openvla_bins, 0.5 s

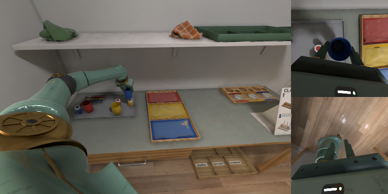R 408 397 281, 4 75 66, 75 41 -51, 30. L -133 -53 813, 9 45 89, 98 13 -17, 63. Base. Head 41 39. Camera 628, 0 -78 -63

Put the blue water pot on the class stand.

128 128 128 128 128 128 69 128 127 129 128 125 125 133 129 127 128 128 128
